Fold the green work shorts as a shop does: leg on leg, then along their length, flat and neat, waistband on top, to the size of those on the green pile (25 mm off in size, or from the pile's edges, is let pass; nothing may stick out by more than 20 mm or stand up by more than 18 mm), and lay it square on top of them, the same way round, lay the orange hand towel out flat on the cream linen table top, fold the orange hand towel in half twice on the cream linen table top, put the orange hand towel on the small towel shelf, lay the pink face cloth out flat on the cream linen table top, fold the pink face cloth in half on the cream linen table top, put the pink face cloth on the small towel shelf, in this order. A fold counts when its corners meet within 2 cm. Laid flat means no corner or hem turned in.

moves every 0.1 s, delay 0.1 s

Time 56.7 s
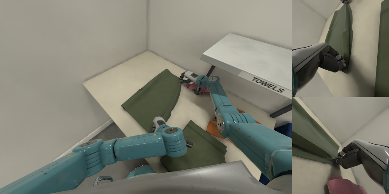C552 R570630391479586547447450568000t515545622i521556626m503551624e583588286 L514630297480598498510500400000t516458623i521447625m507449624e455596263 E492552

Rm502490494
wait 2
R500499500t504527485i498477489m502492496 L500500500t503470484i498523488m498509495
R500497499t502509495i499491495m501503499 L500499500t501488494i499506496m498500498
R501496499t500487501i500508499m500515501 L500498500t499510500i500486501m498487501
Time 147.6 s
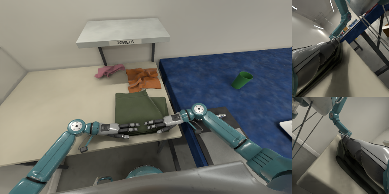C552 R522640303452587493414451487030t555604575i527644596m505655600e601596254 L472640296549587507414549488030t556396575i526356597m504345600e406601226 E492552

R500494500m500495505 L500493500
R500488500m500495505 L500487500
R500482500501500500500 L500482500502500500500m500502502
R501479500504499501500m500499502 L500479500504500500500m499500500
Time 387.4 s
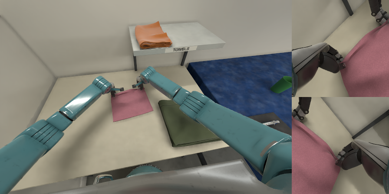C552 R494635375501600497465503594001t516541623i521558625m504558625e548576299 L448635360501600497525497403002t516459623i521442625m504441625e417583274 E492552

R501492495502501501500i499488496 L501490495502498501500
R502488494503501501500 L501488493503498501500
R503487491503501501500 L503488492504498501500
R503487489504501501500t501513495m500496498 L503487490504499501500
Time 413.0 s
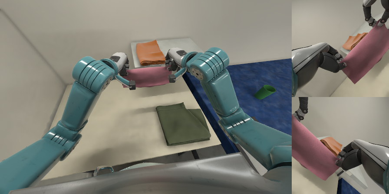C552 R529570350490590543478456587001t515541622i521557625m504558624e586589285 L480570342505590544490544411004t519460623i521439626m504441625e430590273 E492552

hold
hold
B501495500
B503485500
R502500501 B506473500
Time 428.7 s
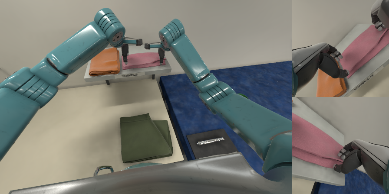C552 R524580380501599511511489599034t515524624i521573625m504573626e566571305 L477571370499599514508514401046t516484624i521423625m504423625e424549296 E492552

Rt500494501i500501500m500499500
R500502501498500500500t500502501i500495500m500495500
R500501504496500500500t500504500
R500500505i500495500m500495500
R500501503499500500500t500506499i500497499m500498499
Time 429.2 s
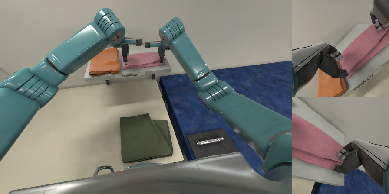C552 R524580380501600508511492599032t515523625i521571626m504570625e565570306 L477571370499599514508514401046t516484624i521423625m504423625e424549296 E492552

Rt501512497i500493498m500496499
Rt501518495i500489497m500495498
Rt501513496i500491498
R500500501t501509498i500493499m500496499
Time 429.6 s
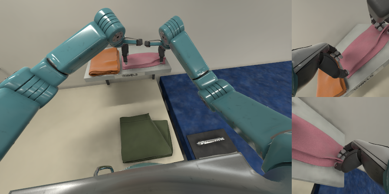C552 R524580381501600507511493599015t516534622i521564624m504566624e564569306 L477571370499599514508514401046t516484624i521423625m504423625e424549296 E492552

R500500503501500500500t501506499i500495499m500497500
R500500505503500500500t501507499i500494499m500497500
R500500504t501508498i499494499m500496500
Rt501508497i499493498m500495499
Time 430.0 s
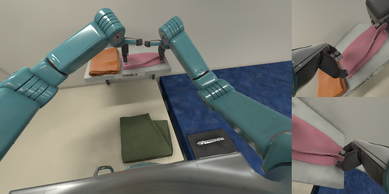C552 R524580382501600509511491599006t516540621i521559624m504562624e564569306 L477571370499599514508514401046t516484624i521423625m504423625e424549296 E492552

Rt501509497i499492498
Rm500495499
R500501500501500500500t501508498i500493498
R501500502503500500500
R501500503505500499500
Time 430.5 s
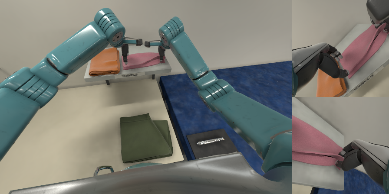C552 R524580382501599511511489599004t515540622i520558624m504560625e565570306 L477571370499599514508514401046t516484624i521423625m504423625e424549296 E492552

R500500503
Rt501507498
Ri500494498
hold
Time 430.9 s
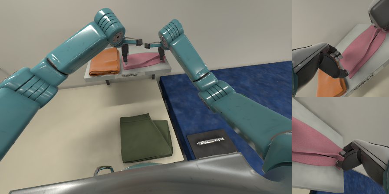C552 R524580383502599515511485598004t515540622i521558624m504560625e565570305 L477571370499599514508514401046t516484624i521423625m504423625e424549296 E492552

hold
R500501497496500501500t501503499i500496499m501498499
R500501495492500501500t500496501i500501500m501501500
R500500496493500501500t500491502i500504501m500503501
R499500499t499491502i500505501
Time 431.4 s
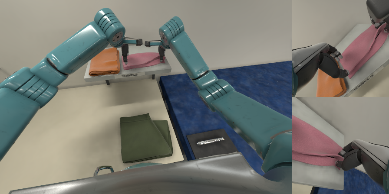C552 R524580382501600508511492599007t516538623i521560625m504561625e565569306 L477571370499599514508514401046t516484624i521423625m504423625e424549296 E492552

Rt499492501m500502500
Rt500497500i500503500
Ri500503500
hold
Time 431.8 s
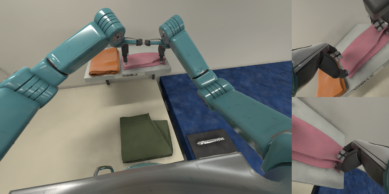C552 R524580382500600507511493599018t515530624i521563625m504564625e564569306 L477571370499599514508514401046t516484624i521423625m504423625e424549296 E492552

hold
R501501501
Rt500503500i500499500m500499500
Rt500507498i500497499m500498499
Rt501510498i500495499m500497499
Rt501507498
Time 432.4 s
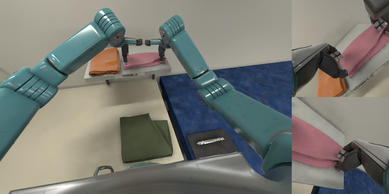C552 R524580382500600507511493599013t515534623i521563625m504563625e564569306 L477571370499599514508514401046t516484624i521423625m504423625e424549296 E492552

R500501499499500500500t500503500
R499500498493500500500t500498500i500501500m500501500e500489505
R499498498487500501500t500492501i500505500m500505500e498478510
R500498498489500501500t500488501i500508501m500507501
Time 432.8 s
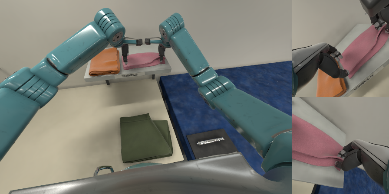C552 R524580381500600500511500599010t515536623i521562625m504562624e564567307 L477571370499599514508514401046t516484624i521423625m504423625e424549296 E492552

Ri500507501m500506501
Ri500506501
Ri500505500
R500501501t500503500i500500501m500498500
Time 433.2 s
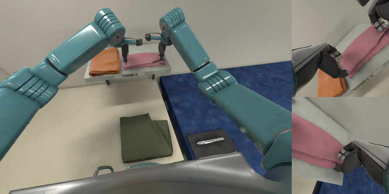C552 R524579381499600493511507599027t515525624i521568625m504569625e563563309 L477571370499599514508514401046t516484624i521423625m504423625e424549296 E492552

R501501504t500505500i500497500m500495500
R501501506
R501501505t500503500i500496500m500496500
Ri500499500m500499500
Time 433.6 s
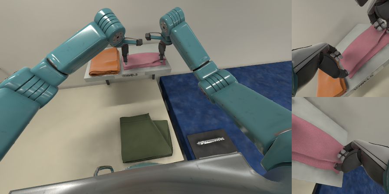C552 R524579382499600493511507599019t515530624i521564625m504564625e563562310 L477571370499599514508514401046t516484624i521423625m504423625e424549296 E492552

R500501501t500506498i500496499m500498499
Rt501512497i500493498m500497499
Rm500497499
R500500501
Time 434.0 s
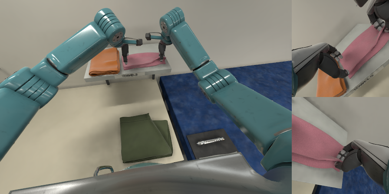C552 R524580382499600493511507599008t516537622i521559624m504561624e563562310 L477571370499599514508514401046t516484624i521423625m504423625e424549296 E492552

R500500504t500505498i500496499m500497499
R500499505499500500500
hold
R500500501t500505499
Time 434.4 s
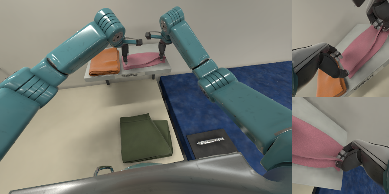C552 R525579384499600492511508599005t516538622i521557624m504560624e562560310 L477571370499599514508514401046t516484624i521423625m504423625e424549296 E492552

hold
Rm500498500
Rt501506498i499496499m500497499
R500500501m500497499
R500499501501500500500m500497499
R500497500
R500496500501500500500e505498500
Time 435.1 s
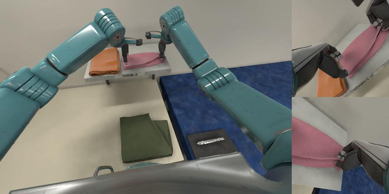C552 R524579384499600493511507599004t516539622i521557624m504559624e562560310 L477571370499599514508514401046t516484624i521423625m504423625e424549296 E492552

R500495500502500500500t501507498i500495499e507496501
R500495500502500500500e507496501
R500496500502500500500m500497499e505497501
R500497500
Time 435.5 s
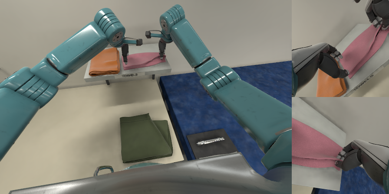C552 R524577384500600495511505599004t516539622i521557624m504559624e564559310 L477571370499599514508514401046t516484624i521423625m504423625e424549296 E492552

Ri500495498m500496499
Rt501508498
R500499500
hold
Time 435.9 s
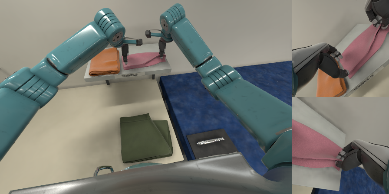C552 R524577384500600496511504599003t516539623i521557624m504558625e565558311 L477571370499599514508514401046t516484624i521423625m504423625e424549296 E492552

Ri500494498
hold
Rm500496499
R500500499
Rt500508497
Ri499493498
hold
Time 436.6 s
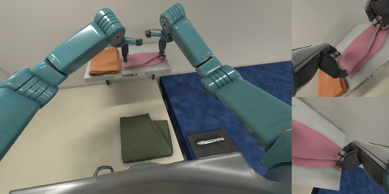C552 R524576384500600496511504599003t516539623i521556625m504558625e565558311 L477571370499599514508514401046t516484624i521423625m504423625e424549296 E492552

Rt501509497
Rt501512496i499492497m501495498
Rt503523490i499485493m501491496
Rt504533483i499478489m501487494
Rt504533482i499477489
hold
Rt505533481i499477488m500486493
Ri499476488
Rt504534481
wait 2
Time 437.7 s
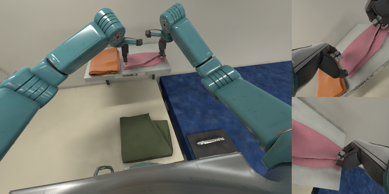C552 R524576384500600496511504599001t516540623i521556625m503557625e565558311 L477571370499599514508514401046t516484624i521423625m504423625e424549296 E492552

R500500504501500500500t504532484i498478489m501487494
R499500507502500500500t502519492i499487494m501493496
R499500505t500501499i499500499m501501499
Rt499493501i499505500m501504500
Rt499492501i500505500
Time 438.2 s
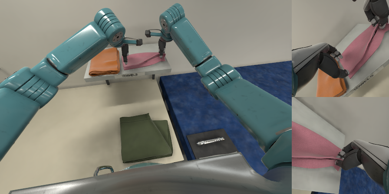C552 R524576386500600498511502599002t516539623i521557625m504558625e564558311 L477571370499599514508514401046t516484624i521423625m504423625e424549296 E492552

Rt499492502i500505501m500503501
Rt500496501i500502501m500501500
Rt500499500
Rt500501500i500499500
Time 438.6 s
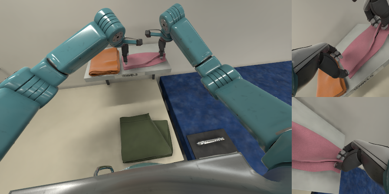C552 R524576386500600498511502599016t515531625i521562626m504562626e564558311 L477571370499599514508514401046t516484624i521423625m504423625e424549296 E492552

hold
Rt500501500
R500498501498500500500
R500495502495500500500
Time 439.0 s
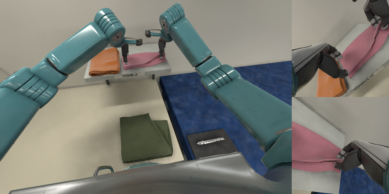C552 R524576386500600498511502599014t515532625i521562626m504562625e564558311 L477571370499599514508514401046t516484624i521423625m504423625e424549296 E492552

R500494501495500500500
R500497500497500500500
hold
L500500500
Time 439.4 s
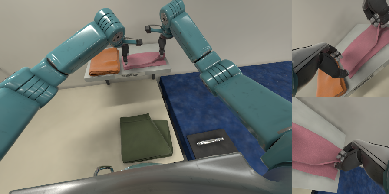C552 R524575386499600492511508599014t515532625i521561626m504562625e562554312 L477571370499599514508514401046t516484624i521423625m504423625e424549296 E492552

hold
R500501501501500500500
R500503501503500500500
R501504501503500500500
hold
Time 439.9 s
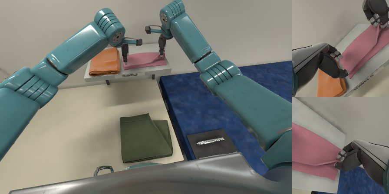C552 R524575386499600494511506599014t515532624i521561626m504562625e562555312 L477571370499599514508514401046t516484624i521423625m504423625e424549296 E492552

R500501500
hold
hold
Rt500503500i500497500m500498500
Rt500505500i500494500m500495500
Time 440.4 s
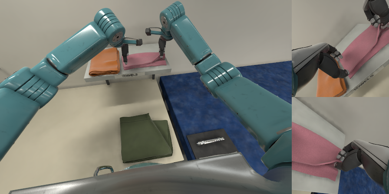C552 R524576386499600495511505599014t515532624i521561626m504562625e563556311 L477571370499599514508514401046t516484624i521423625m504423625e424549296 E492552

Rt500505500i500494500
Rt500505500i500493500m500495500
Rt500505500i500493500m500495500
Rt500505500i500493499m500495500
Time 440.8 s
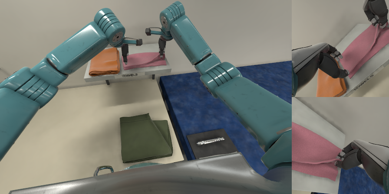C552 R524576386499600495511505599003t515537625i521555626m504556625e563556311 L477571370499599514508514401046t516484624i521423625m504423625e424549296 E492552

Rt500507500i500493498m500495500
Rt500505499m500494499
Rt500504499i500496499m500493499
Rt500509497i499494498m500497498
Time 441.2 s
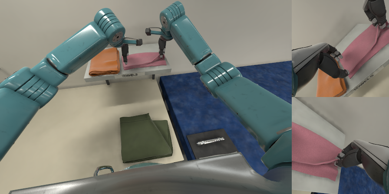C552 R524576386499600495511505599001t515537626i522553626m504552626e563556311 L477571370499599514508514401046t516484624i521423625m504423625e424549296 E492552

Rt501517494i499489496m501496497
R500500500501500500500t502525491i498485494m501495496
R500497500502500500500t502525490i498484493m501493496
R500494500503499500500t502525491
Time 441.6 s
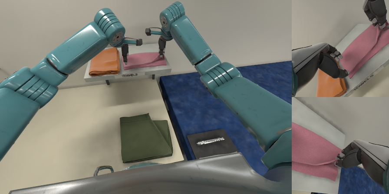C552 R524576386499600496511504599000t515537626i521551626m504552625e563556311 L477571370499599514508514401046t516484624i521423625m504423625e424549296 E492552

R499491498505498499500
R498489497507497499500
R498490495508497499500
R499492494509497500500
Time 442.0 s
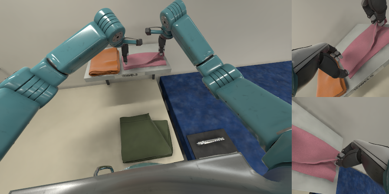C552 R524572386501600504508496600000t516538626i522552626m505551625e565557311 L477571370499599514508514401046t516484624i521423625m504423625e424549296 E492552

R499494491510497500500
R500496489510496500500
R500498487510496500500
R501500487509497500500
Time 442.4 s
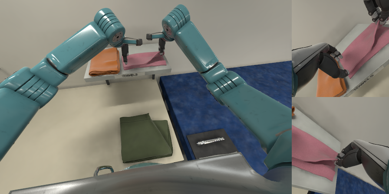C552 R524569382500598519502481598000t516539626i522552626m505551625e570563308 L477571370499599514508514401046t516484624i521423625m504423625e424549296 E492552

R501503488508497500500
R501505489508497500500
R501506491506498500500
R501506493504498500500
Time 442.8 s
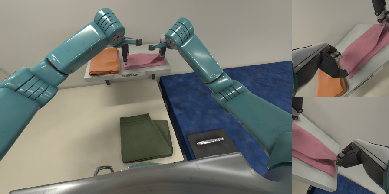C552 R524570378499595532498468595000t516539626i522552626m505551625e577569304 L477571370499599514508514401046t516484624i521423625m504423625e424549296 E492552

hold
hold
hold
hold
R500501498501500500500
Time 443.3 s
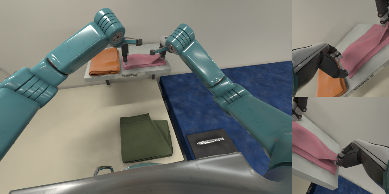C552 R524572377499594534497466594000t516539626i522552626m505551625e579571302 L477571370499599514508514401046t516484624i521423625m504423625e424549296 E492552

R500502497502499500500
R501505496504498500500
R502506495505498500500
R502507495505498501500
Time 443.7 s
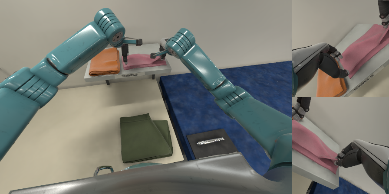C552 R524573375498593538495462593000t516539626i522552626m505551625e580573301 L477571370499599514508514401046t516484624i521423625m504423625e424549296 E492552

R501508495505498501500e511506492
R501508497505499500500
R500508497504499500500
R501507498503499500500
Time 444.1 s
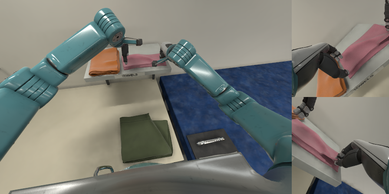C552 R525576374497590544494456589000t516539626i522552626m505551625e584576298 L477571370499599514508514401046t516484624i521423625m504423625e424549296 E492552

R500505499502499500500
R500502500
hold
hold
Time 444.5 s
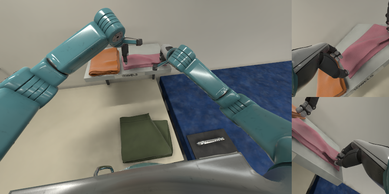C552 R525578373496589546493453588000t516539626i522552626m505551625e586578296 L477571370499599514508514401046t516484624i521423625m504423625e424549296 E492552

R501499501498500500500
R503498501495500500500
R502498501
hold
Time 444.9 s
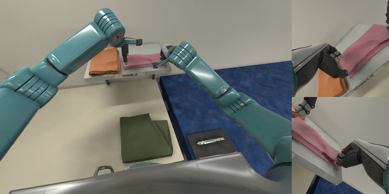C552 R526577374496590543493457590000t516539626i522552626m505551625e586577296 L477571370499599514508514401046t516484624i521423625m504423625e424549296 E492552

hold
R500499499499500500500t501520492i497487495m500495497
R500498498498500500500t500507496i498499498m499504499
R501497496t499491499i499512500m499514500
R501498494t500486499i501517499m500517500
